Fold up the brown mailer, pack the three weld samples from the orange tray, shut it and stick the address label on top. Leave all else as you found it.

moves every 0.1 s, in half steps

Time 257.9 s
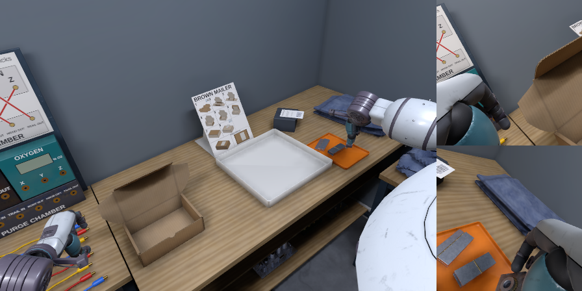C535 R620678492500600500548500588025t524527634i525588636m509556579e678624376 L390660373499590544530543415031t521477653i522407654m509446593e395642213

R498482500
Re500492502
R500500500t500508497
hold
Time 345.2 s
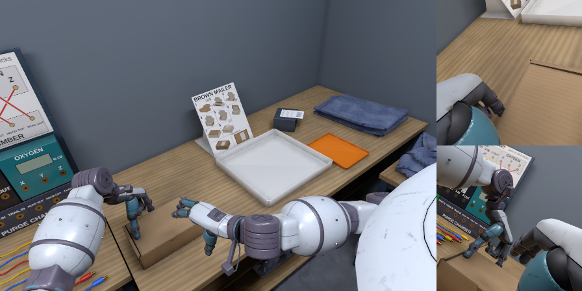C535 R464668379455584531439446557119t521487652i530630653m506627655e608673389 L418689407519594473486475404073t522506653i522379655m508446593e406640285

hold
R519494517500498502500t500507501i500492501m500496500 L498490502t500496500i500503500
R540488536502496502500t500511501i500488501m500492500e563468508 L498474502t500493500i500506500
R563480554504494502500t500513501i500487501m500489500e597446512 L498450504t500491500i500509500
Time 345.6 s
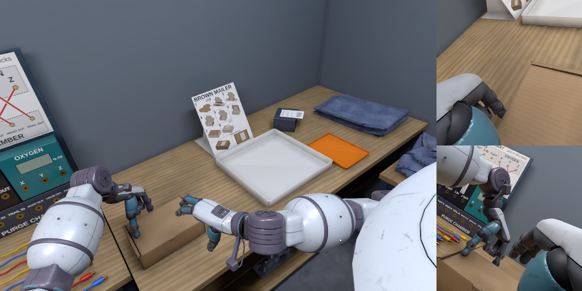C535 R468667383454583531438445556110t521493653i530622654m506626654e614671390 L417687408520594473486475404067t522501653i522383655m508446593e406639286

R578474566504492502500t500511500i500490500m500489500e619430507 L500430502t500491500i500510500
R586472569504490502500t500511500i500490500m500489500e632422498 L504412496t500490500i500510500
R586470569504490502500t500511500i500489500m500489500e632416490 L501408486t500489500i500511500
R586472569504490502500t500511500i500489500m500489500e625412483 L478432459508490498500t500490500i500511500
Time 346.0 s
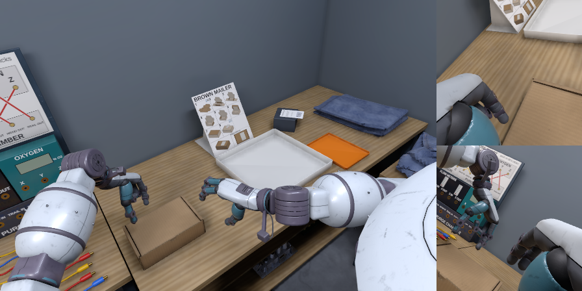C535 R484661397451582531435442550082t521508653i530608654m506612654e640655391 L418671407519595474486476404048t522489653i522396655m508446593e404632285

R584474573502490502500t500511500i500489500m500489500e619410475 L452460435518480495500t499490500i500511500
R578484576504492502500t500510500i500489500m500489500e608414470 L433482416524474493500t499491500i500511500
R575488578506492504500t500509500i500489500m500489500 L431480414524474493500t500491500i500505500
R575494582504492504500t500509500i500489500m500489500 L433482414524474493500t500492500i500505500e466508360
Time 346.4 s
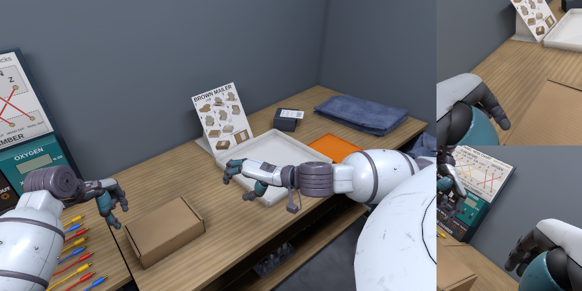C535 R501657413448580530433440544055t521520653i530594654m506598655e663637385 L406664392525597492502491400030t521478654i522408655m508446593e395635261

R577496586504492504500t500509500i500489500m500489500 L437484417524474493500t500498499i500505499
R579496586504492504500t500509500i500490500m500490500 L437484417522474493500t501488498i502518497m501500497
R575496580504492502500t500509500i500496500m500495500 L435486418520474493500t500499500i500502500m501500500
R558496565504494502500t500503500i500497500m500495500 L427492422510474491500t500495500i500503500
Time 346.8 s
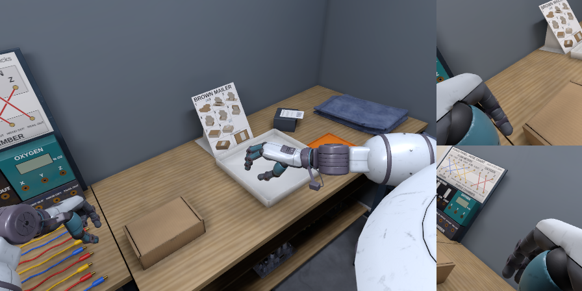C535 R517656430444577529432437538032t521531653i530582654m506585655e676624378 L394660376528595513521507402016t522469652i523420653m509446591e391635232

R539498546504496502500t500503500m500496500 L422500428499474490500t500503501i499492501m500500502e498480422
R519502525i500498500m500499500 L420504434493474488500t500502500e498476436
R507500510t501511497i500493498m500497498 L424504436491476490500e499476444
Rt500502500i500500501m500499500 L439504445494480492500
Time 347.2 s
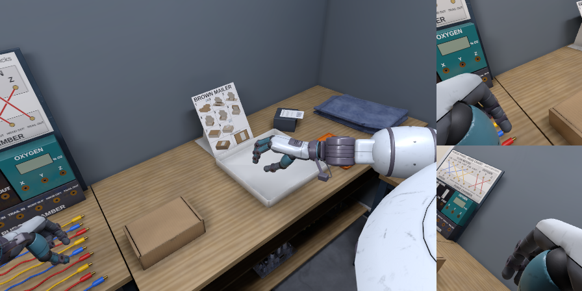C535 R522655437443576530432435535025t522535653i530579654m506582654e679620376 L378660361532593516539503408022t521471653i522412654m509446593e391631217

Rt500505499i500498500m500498500 L458498462496486494500
R500500500t499496501i500503501m500501501 L479500481
Rm500500501
Rt500497501
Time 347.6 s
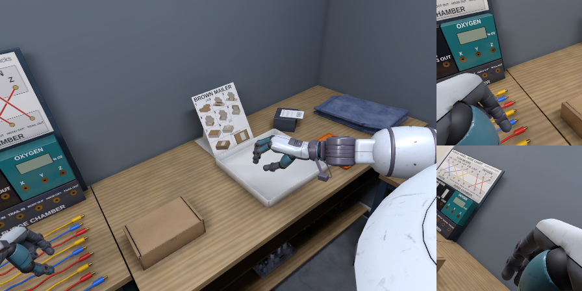C535 R522655436443576530432436535024t521536653i530580655m506581655e679620376 L372660356534593517545500411023t521472653i522412654m509446593e391630213

Ri500501500m500499500
hold
B500498500
B501494499
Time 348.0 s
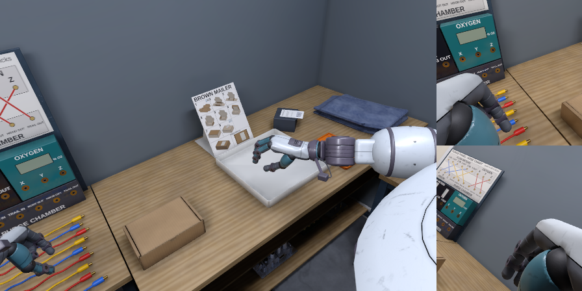C535 R522655437443576530432436535025t521535653i530580655m506581655e679620376 L372660356533593517545500411023t521472653i522412654m509446593e391629214

B502488498
B502483498
B503479497
B504476497
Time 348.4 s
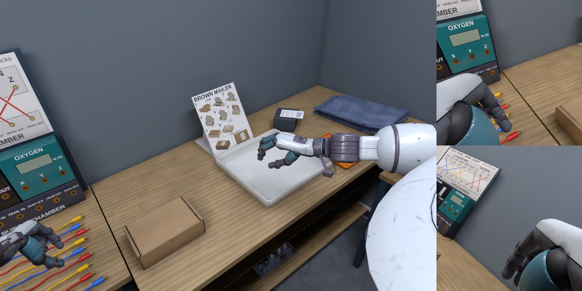C535 R528655441443577530432436536025t521535653i530581655m506581655e684620379 L378660361534593516544500410023t521472653i522412654m509446593e396630219

B504472496
L498500500 B504469496
B504466495
B505464495
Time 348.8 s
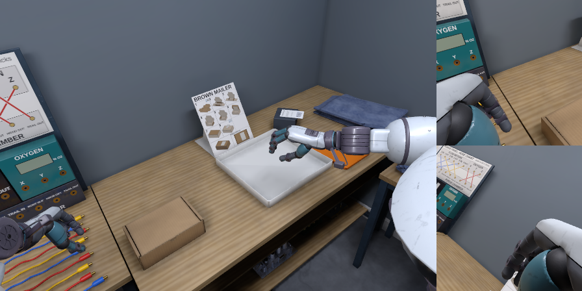C535 R538655449443577531433436536025t521535653i530581655m506581655e696620387 L387660371534593516543500410023t521472653i522412654m509446593e405629230

B505462495
B506461495
B506461494
B505462494
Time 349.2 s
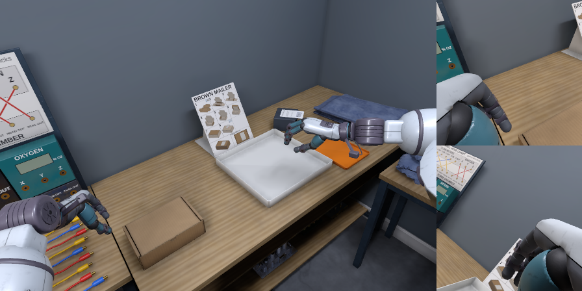C535 R555655462444576532433436538025t521535653i530581655m506581655e710620396 L403660386534593515542500409023t521472653i522412654m509446593e417629243

B505463495
B505464495
B505466495
B504468496
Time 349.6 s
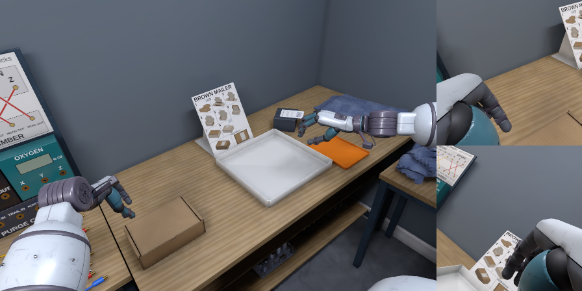C535 R570655472444576533434436539025t521535653i530581655m506581655e723620404 L416659399534593515540500408023t521472653i522412654m509446593e428629256

B504471497
B503475497
B503480497
B502484497
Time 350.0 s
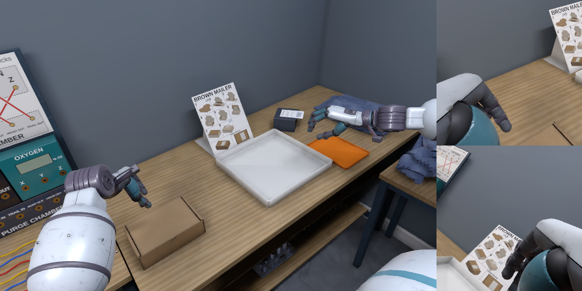C535 R580655480445576533434435539025t521535653i530581655m506581655e733620409 L426659408534593514539500408023t521472653i522412654m509446593e436629264

B502488498
B501493499
hold
hold
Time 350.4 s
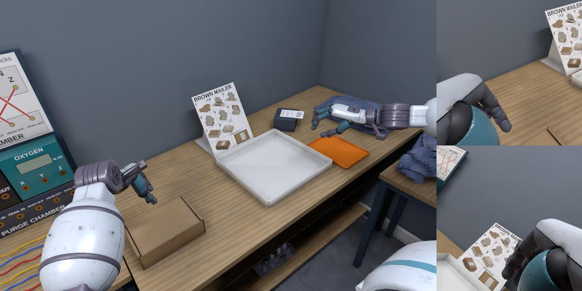C535 R584655482445576533435436539025t521535653i530581655m506581655e736620411 L429659411534593514539500408023t521472653i522412654m509446593e439629267

hold
hold
hold
R503494526502500504500 L485510487500496498500
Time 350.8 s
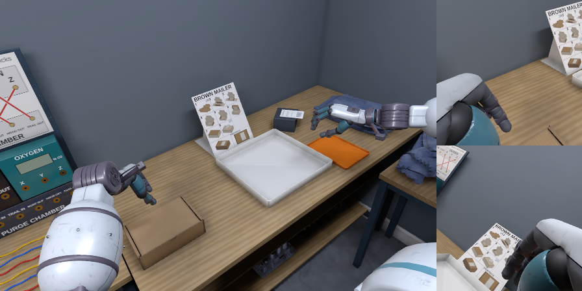C535 R583655481445576533434436539025t521535653i530581655m506581655e736620411 L429660410534593514539500408023t521472653i522412654m509446593e439629267

R503486550506500508500 L464520468502492496500
R502480576509500512500 L441534449504486494500
R503476594511500513500 L430542440506482492500
R508476606513500513500 L426546434506480492500
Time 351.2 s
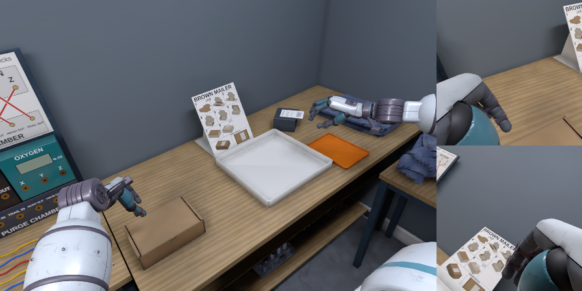C535 R584651496439570537439429536025t521535653i530581655m506581655e733623414 L419666401537591520547500412023t521472653i522412654m509446593e440629257

R514476607515498513500 L428544436506482492500
R520482609513498513500 L443534449504486494500
R522486609513496511500 L460524464502490496500
R526496609510494507500 L479514481
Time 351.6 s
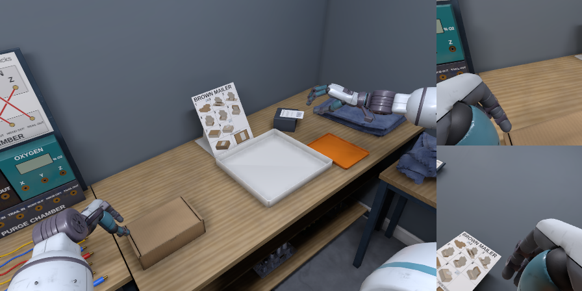C535 R586647516433562541445421529025t521535653i530581655m506581655e726625420 L407672391538589526556500417023t521472653i522412654m509446593e442627248

R532504608508494504500
R538516604506494502500 L500500502500500500500
R544528598504492498500 L502500502e498492500
R549542589500490494500 L502500500
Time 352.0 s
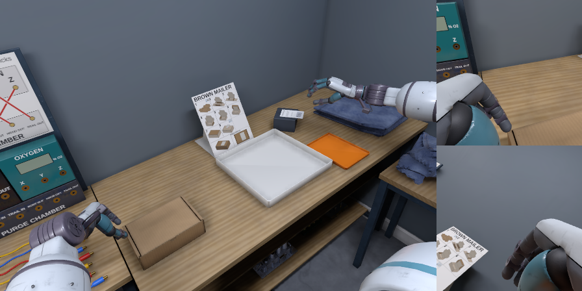C535 R594649541429558540445419520025t521535653i530581655m506581655e716624429 L406674390538588527557500418023t521472653i522412654m509446593e442626247

R551552579493490490500
R554566565487490487500
R551576553485490485500
R538584542485492487500
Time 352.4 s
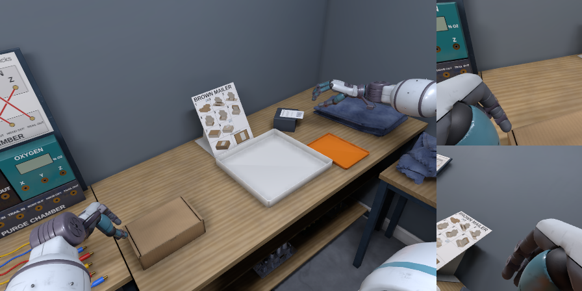C535 R605663555431566530437425520025t521535653i530581655m506581655e703625437 L406673389538588527557500418023t521472653i522412654m509446593e442626247

R518588531485496491500
R489586525492498498500
R465578518500500506500
R463558512
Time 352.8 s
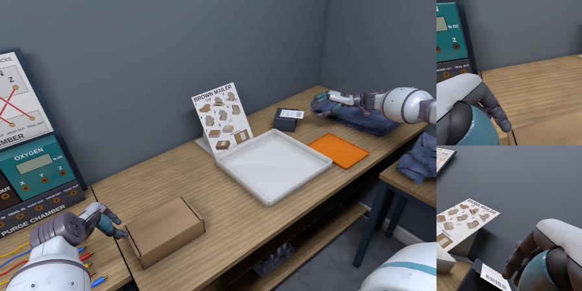C535 R604680560431568523436427522025t521535653i530581655m506581655e687634442 L406673389538589527557500418023t521472653i522412654m509446593e442626247

R474534507502502504500
R490510505
hold
R502500500
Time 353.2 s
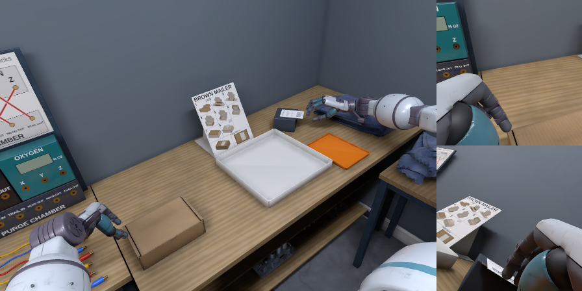C535 R601684561429567524437425522025t521535653i530581655m506581655e682637443 L406673390538588527557500418023t521472653i522412654m509446593e442626247

hold
hold
hold
R498498500
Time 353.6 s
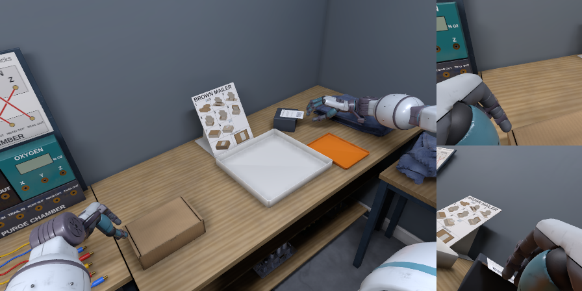C535 R601684561430567525437425522025t521535653i530581655m506581655e682637443 L406673390538588527557500418023t521472653i522412654m509446593e442626247

hold
hold
hold
R490500505
R482500507
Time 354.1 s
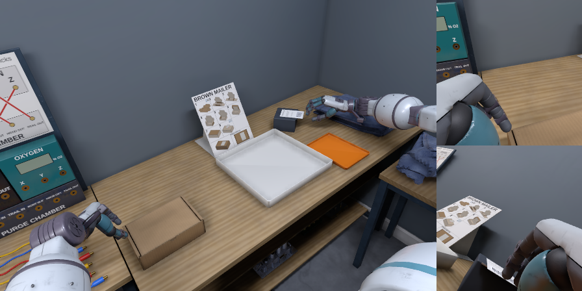C535 R600684562430567525437425522025t521535653i530581655m506581655e681637443 L406673390538588527557500418023t521472653i522412654m509446593e442626247

R471500512
R467500514
R467500514
R475500511
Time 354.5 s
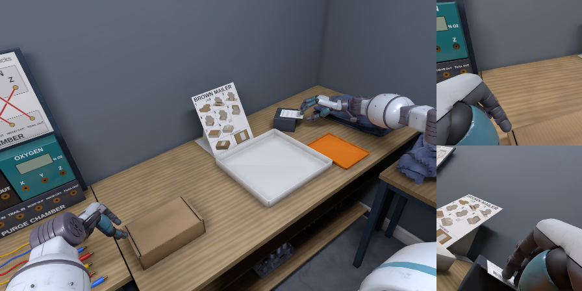C535 R594684564430567524437425522025t521535653i530581655m506581655e673638445 L406674389538588527557500418023t521472653i522412654m509446593e442626247

R482500507
R490500505
hold
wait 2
Rt500504500i500496500m500496500
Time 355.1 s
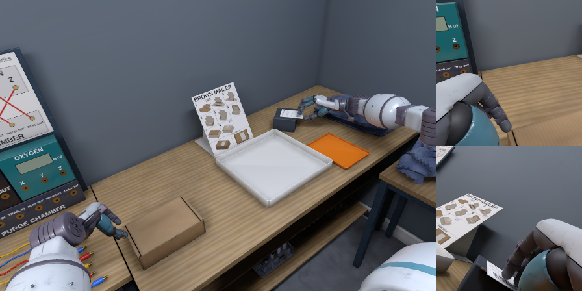C535 R591684565430567525437425522025t521535653i530581655m506581655e670638446 L406673390538588527557500418023t521472653i522412654m509446593e442626247

Rt500506500i500495500m500495500
Ri500495500m500495500
Rt500505500i500495500m500495500
Rt500505500i500495500m500500499
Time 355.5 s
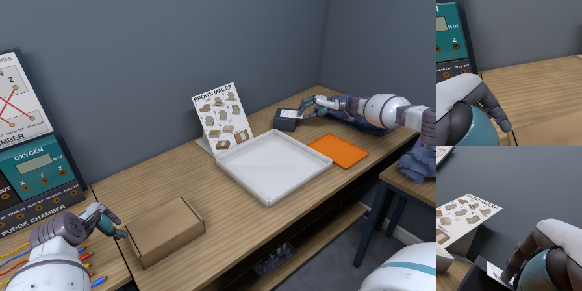C535 R591684565430567525437425522014t522541653i530575655m506576655e670638446 L406673389538588527557500418023t521472653i522412654m509446593e442626247

Rt500505500i500494500m500500499
Rt500505500i500499500
Rt500505500
Rt500505500i500500499
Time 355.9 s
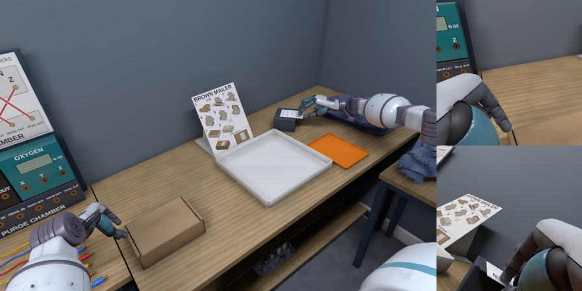C535 R591684565430567525437425522007t522548654i530574655m506576654e670638445 L406673389538588527557500418023t521472653i522412654m509446593e442626247

Rt500503500i500497499
Rt500503498i500494498m500499499
Rt500504497i500493498
Rt500505498m500498500
hold
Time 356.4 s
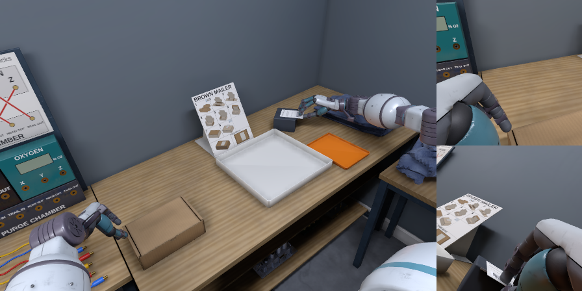C535 R591684565430566525437425522005t522548653i530573655m506575653e670638446 L406673389538588527557500418023t521472653i522412654m509446593e442626247

hold
R500502500
hold
hold
hold
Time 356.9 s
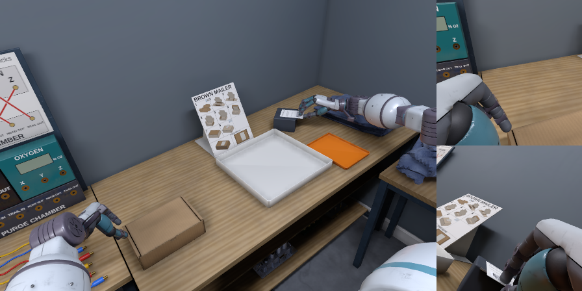C535 R591684565429566525437425522004t522549653i530572655m505575654e670638445 L406673389538588527557500418023t521472653i522412654m509446593e442626247

R500500500
hold
Rt501505498
Rt501506498i499494498m500498499
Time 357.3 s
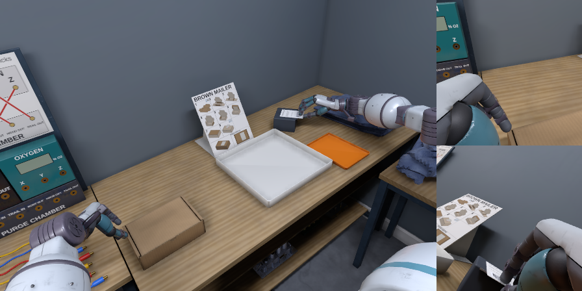C535 R591684565430566525437425522004t522549653i530572655m505575654e670638445 L406673389538588527557500418023t521472653i522412654m509446593e442626247

Rt501507498i499493498
Rt501508498i500492498
R498498500i500492498m501497499
R498492502t501509497i500491498
R494484502t501510496i499491497
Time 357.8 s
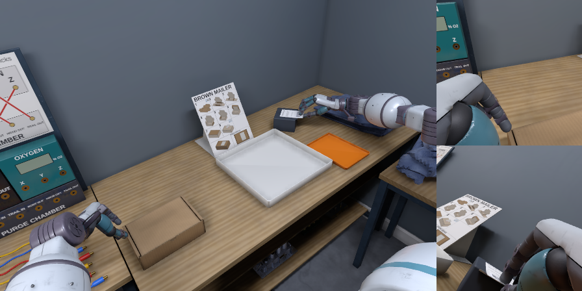C535 R591683565429566525437425522002t522550653i530571655m506573653e671638446 L406673390538588527557500418023t521472653i522412654m509446593e442626247

R492474502t501510497
R488466505i500491497
R486460507t502506498i500491497
R484452507
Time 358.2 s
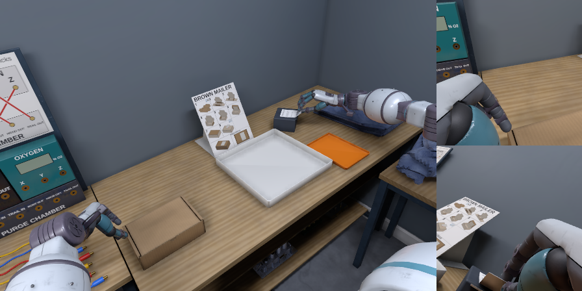C535 R589676566430567525437425522000t522554652i530570655m506572653e672634446 L406673390538588527557500418023t521472653i522412654m509446593e442626247

R482448507500500498500
R478442509
R474438509500500496500t500505499m500499500
R469432512498500496500
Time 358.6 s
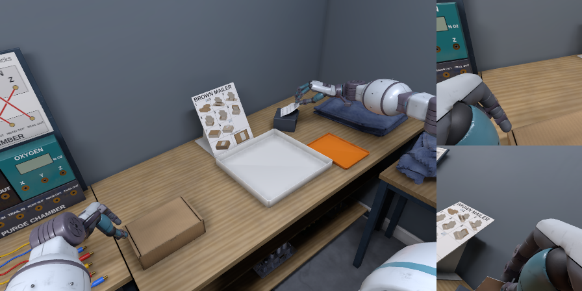C535 R585666567430567525436426522000t522553651i530568654m506573653e672628448 L406673389538588527557500418023t521472653i522412654m509446593e442626247

R465428512498500494500m500498499
R463434514498500494500t501506498m500497499
R469444512498500494500
R478464509
